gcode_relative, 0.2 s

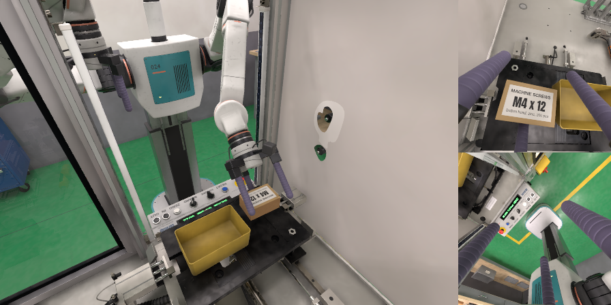R 441 -265 444, 0 0 -100, 0 -100 0, 116. L 795 -16 237, 74 -5 -67, 24 -91 34, 106. Camera 1083 -276 665, -71 40 -58, 52 86 -4

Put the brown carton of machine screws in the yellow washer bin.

T1 G91 G1 X-0.7 Y0.0 Z0.3
T2 G91 G1 X1.9 Y-24.6 Z26.9 A-0.3 B-0.1 C0.9 S90.0
